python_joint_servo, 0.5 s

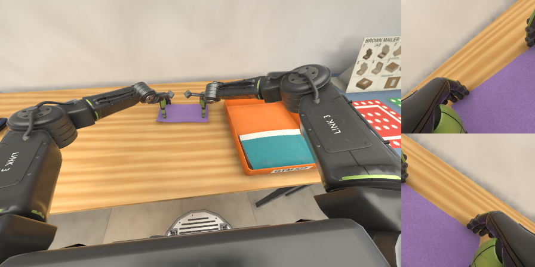R joints 95 14 -124 67 62 -39 82, 667 -69 23, 8 8 -99, 100 -3 8, 88, tips 15 -6 124, 22 97 125, 4 97 126, -13 98 122, -27 97 106. L joints 83 25 -101 63 66 -39 45, 682 131 22, 6 -9 -99, -99 15 -7, 89, tips 15 7 124, 21 -97 125, 4 -97 126, -13 -98 122, -28 -96 106. Torso joints 365. Base. Head -5 52. Camera 99 -6 526, 61 -5 -79, -9 -100 0
right.servo_j([1.660, 0.236, -2.168, 1.171, 1.089, -0.675, 1.426])
right.gripper.move(0.088)
right.move_thumb(0.015, -0.006, 0.124)
right.move_index(0.022, 0.097, 0.125)
right.move_middle(0.004, 0.097, 0.126)
right.move_ring(-0.013, 0.098, 0.122)
right.move_little(-0.027, 0.097, 0.106)
left.servo_j([1.456, 0.445, -1.763, 1.101, 1.150, -0.679, 0.785])
left.gripper.move(0.089)
left.move_thumb(0.015, 0.007, 0.124)
left.move_index(0.021, -0.097, 0.125)
left.move_middle(0.004, -0.097, 0.126)
left.move_ring(-0.013, -0.098, 0.122)
left.move_little(-0.028, -0.096, 0.106)
torso.move(0.365)
base.move(0.000, 0.000, 0.000)
head.move(-0.089, 0.906)

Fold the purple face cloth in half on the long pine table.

right.servo_j([1.650, 0.228, -2.164, 1.143, 1.110, -0.668, 1.397])
right.gripper.move(0.095)
right.move_thumb(0.015, -0.010, 0.123)
right.move_index(0.021, 0.100, 0.125)
right.move_middle(0.004, 0.100, 0.126)
right.move_ring(-0.013, 0.101, 0.122)
right.move_little(-0.028, 0.100, 0.105)
left.servo_j([1.449, 0.432, -1.760, 1.074, 1.158, -0.670, 0.766])
left.gripper.move(0.096)
left.move_thumb(0.014, 0.010, 0.123)
left.move_index(0.021, -0.100, 0.125)
left.move_middle(0.004, -0.100, 0.125)
left.move_ring(-0.013, -0.100, 0.122)
left.move_little(-0.028, -0.100, 0.105)
